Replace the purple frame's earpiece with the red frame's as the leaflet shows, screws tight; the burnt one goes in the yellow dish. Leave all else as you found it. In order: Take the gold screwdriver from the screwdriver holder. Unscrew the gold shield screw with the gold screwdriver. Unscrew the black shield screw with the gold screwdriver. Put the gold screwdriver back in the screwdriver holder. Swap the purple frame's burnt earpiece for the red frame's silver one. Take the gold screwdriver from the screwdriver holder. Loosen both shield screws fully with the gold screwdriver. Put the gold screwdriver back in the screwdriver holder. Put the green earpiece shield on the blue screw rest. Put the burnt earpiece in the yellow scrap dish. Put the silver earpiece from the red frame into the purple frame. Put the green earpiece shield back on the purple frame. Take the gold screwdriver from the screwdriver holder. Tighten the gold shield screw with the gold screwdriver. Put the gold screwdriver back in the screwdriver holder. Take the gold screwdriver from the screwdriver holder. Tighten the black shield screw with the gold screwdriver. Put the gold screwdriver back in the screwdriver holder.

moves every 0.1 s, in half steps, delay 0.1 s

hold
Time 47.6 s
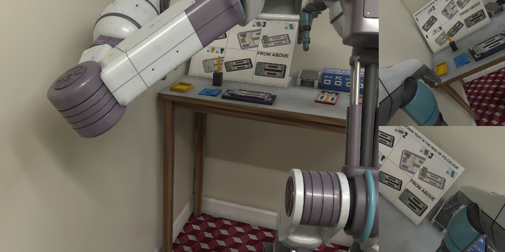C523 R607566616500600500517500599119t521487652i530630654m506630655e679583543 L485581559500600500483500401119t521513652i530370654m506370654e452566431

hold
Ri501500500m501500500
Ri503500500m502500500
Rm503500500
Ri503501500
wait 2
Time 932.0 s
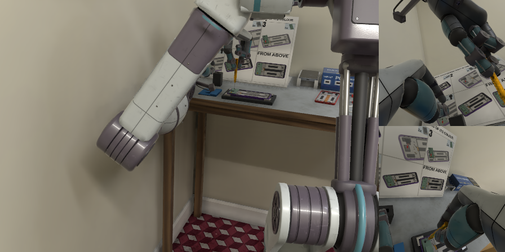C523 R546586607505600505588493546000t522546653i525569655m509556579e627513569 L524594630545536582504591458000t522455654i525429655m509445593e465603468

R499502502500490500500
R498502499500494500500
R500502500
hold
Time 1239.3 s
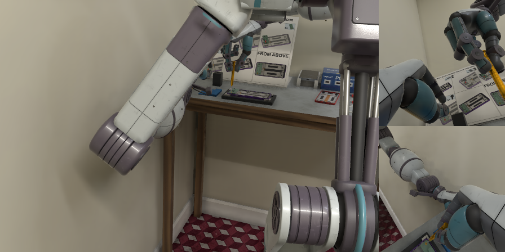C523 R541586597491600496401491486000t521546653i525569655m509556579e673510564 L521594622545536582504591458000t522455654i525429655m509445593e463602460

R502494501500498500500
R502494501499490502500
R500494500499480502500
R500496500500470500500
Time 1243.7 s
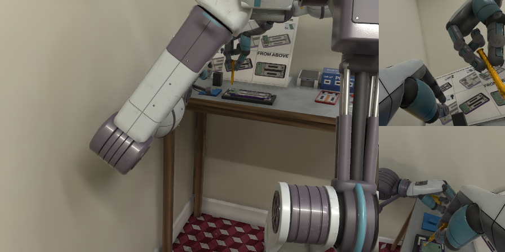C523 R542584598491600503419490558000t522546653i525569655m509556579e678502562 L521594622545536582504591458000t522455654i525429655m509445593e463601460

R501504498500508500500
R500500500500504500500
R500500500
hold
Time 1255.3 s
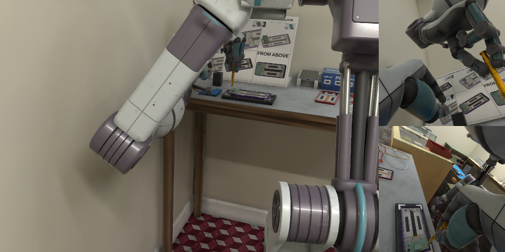C523 R542586597509599492550489414000t522546653i525569655m509556579e609510566 L521594622545536582504591458000t522455654i525429655m509445593e463601460

R500506500497524500500e519536501
R502506501498522499500
R502506501500516500500
R499506502500510500500
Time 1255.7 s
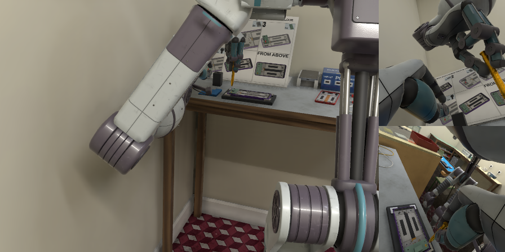C523 R541586597507599490535488407000t522546653i525569655m509556579e612516566 L521594622545536582504591458000t522455654i525429655m509445593e463601460

R497506500499506502500
hold
hold
hold
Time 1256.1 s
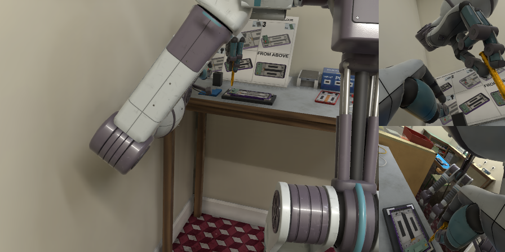C523 R541586597506599490530488405000t522546653i525569655m509556579e614516567 L521594622545536582504591458000t522455654i525429655m509445593e463601460

R502506501500504500500
R503506502500508500500
R503506502500514500500
R502506501500518500500
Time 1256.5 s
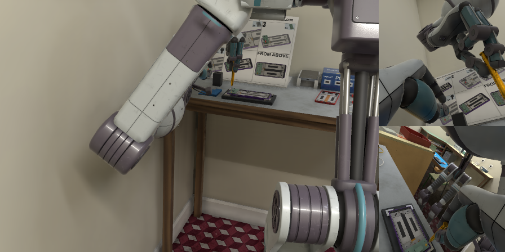C523 R541586597506599489526488404000t522546653i525569655m509556579e614517567 L521594622545536582504591458000t522455654i525429655m509445593e463601460

R502504501500522500500
R500504500500524500500
R500506500500524500500
R502506501497524500500
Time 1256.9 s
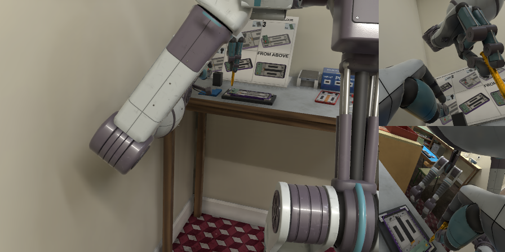C523 R541586597505599489510488401000t522546653i525569655m509556579e619517567 L521594622545536582504591458000t522455654i525429655m509445593e463601460

R502504501499526502500
R502504501500526500500
R502504501500524500500
R500504500499524502500
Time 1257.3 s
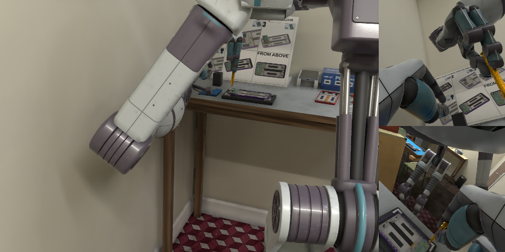C523 R542586597503599488492488401000t522546653i525569655m509556579e624519568 L521594622545536582504591458000t522455654i525429655m509445593e463601460

R500506500499526502500
R502506501499526502500
R503504500499524502500
R503504502500524500500
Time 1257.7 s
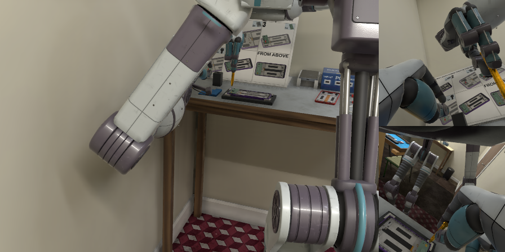C523 R541586597501599487474488404000t522546653i525569655m509556579e631520568 L521594622545536582504591458000t522455654i525429655m509445593e463601460

R502504501500526500500
R500504500499526502500
R500504500500524503500
R500504503502520501500
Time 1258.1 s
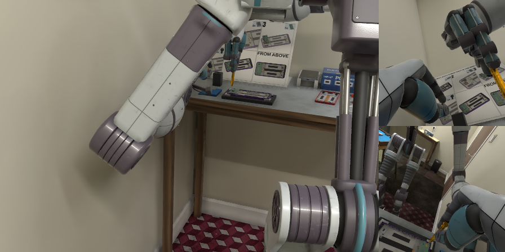C523 R541586597499599487457488411000t522546653i525569655m509556579e638521568 L521594622545536582504591458000t522455654i525429655m509445593e463601460

R500506503500516500500
R502506501499512502500
hold
hold
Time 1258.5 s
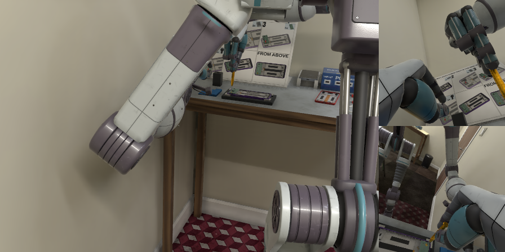C523 R542586597497599488448488416000t521546653i525569655m509556579e643521568 L521594622545536582504591458000t522455654i525429655m509445593e463601460

hold
R500504500500504500500
R500504500500510500500
R500506500500514500500
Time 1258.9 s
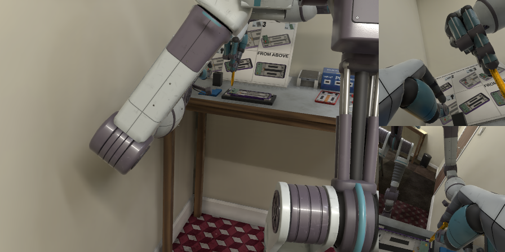C523 R541586597497599488446488417000t521546653i525569655m509556579e644521568 L521594622545536582504591458000t522455654i525429655m509445593e463601460

R501504498500518500500
R503504500500522500500
R503504500500524500500
R502504501499526502500
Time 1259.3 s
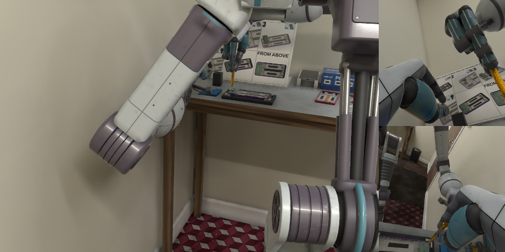C523 R542586597496599488435488425000t521546653i525569655m509556579e649521568 L521594622545536582504591458000t522455654i525429655m509445593e463601460

R502504501500526503500
R502504501502524501500
R500504500500524500500
R502504501500526500500
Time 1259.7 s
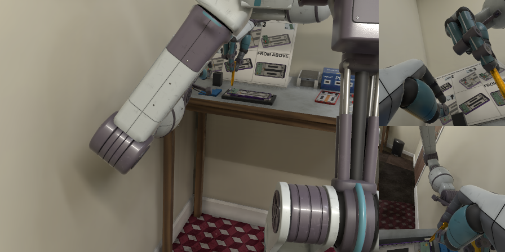C523 R541586597493599490422488438000t521546653i525569655m509556579e657521567 L521594622545536582504591458000t522455654i525429655m509445593e463601460

R503504500499526502500
R503504500500526503500
R500504500502524501500
R500504500500524500500
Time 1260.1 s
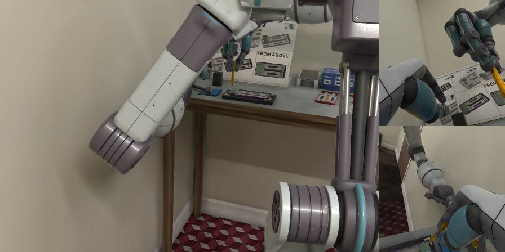C523 R542586597491599491412488454000t521546653i525569655m509556579e664520565 L521594622545536582504591458000t522455654i525429655m509445593e463601460

R500504500500526500500
R502506501502526501500
R502506501502524501500
R503506500500522500500
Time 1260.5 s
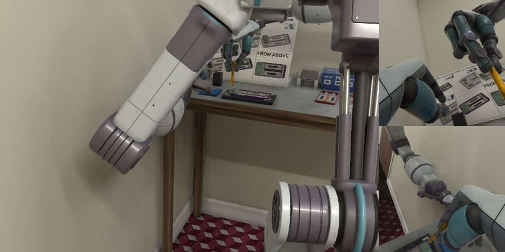C523 R541586597490599493405488471000t520546653i525569655m509556579e669518564 L521594622545536582504591458000t522455654i525429655m509445593e463601460

R502506501499520502500
R500506503502518501500
R500506500500512500500
R500506500500506500500t507517495
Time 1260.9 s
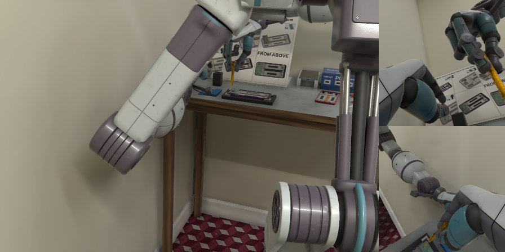C523 R541586598489599494402488484000t520546653i525569655m509556579e673515563 L521594622545536582504591458000t522455654i525429655m509445593e463601460

hold
hold
R503506500500502500500
hold
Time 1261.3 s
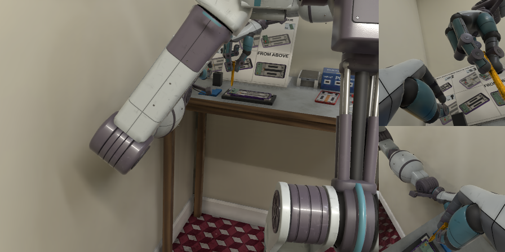C523 R541586598489599494402488486000t520546653i525569655m509556579e673514563 L521594622545536582504591458000t522455654i525429655m509445593e463601460

R502508501500504500500
R502508501500506500500
R502508501500510500500
R500508500500514500500t508518494
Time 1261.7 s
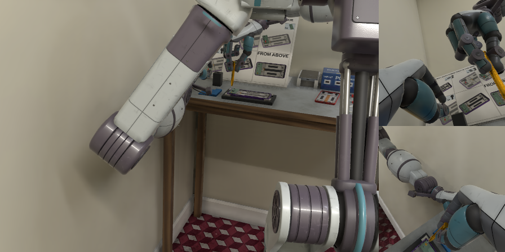C523 R542586598488599494401488490000t520546653i525569655m509556579e674513563 L521594622545536582504591458000t522455654i525429655m509445593e463601460

R500508500500518500500
R501508498500520500500
R503508500501522498500
R501508498501522498500
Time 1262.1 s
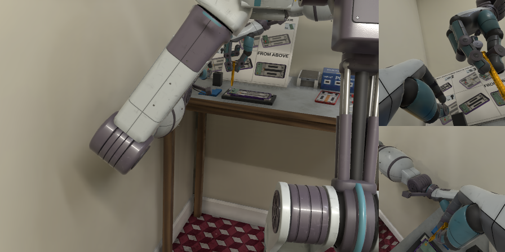C523 R542586598488599496401488503000t520546653i525569655m509556579e676508563 L521594622545536582504591458000t522455654i525429655m509445593e463601460

R500508500502522501500
R498508499502520501500e492444501
R496508495500518500500e466406503
R500508497500516500500e443374502
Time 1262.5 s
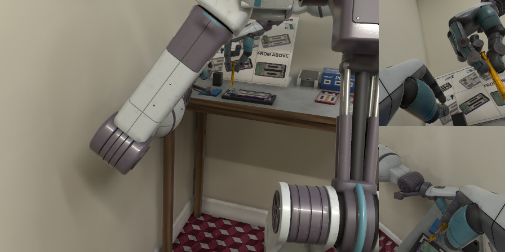C523 R541586598487599498402488518000t520546653i525569655m509556579e675497563 L521594622545536582504591458000t522455654i525429655m509445593e463601460

R502508501500514500500e436378497
R503508502500510500500e445410495
R503506502501506498500
Rt510517494
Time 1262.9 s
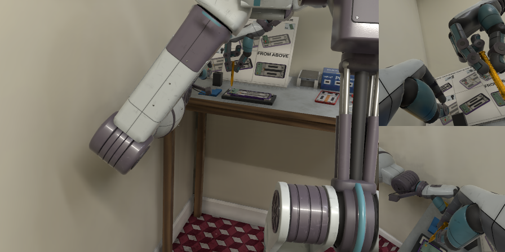C523 R541586598487599499404487527000t520546653i525569655m509556579e664474563 L521594622545536582504591458000t522455654i525429655m509445593e463601460

hold
hold
R501504498
R501502498
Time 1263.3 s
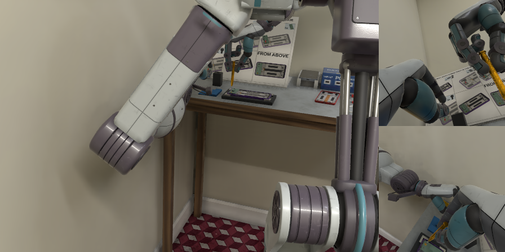C523 R542586598487599500405488527000t521546653i525569655m509556579e662471562 L521594622545536582504591458000t522455654i525429655m509445593e463601460

R500498500
R497496500e494490498
R497494500t507515495i502485494
R498492499t500510497i501491497e495486497
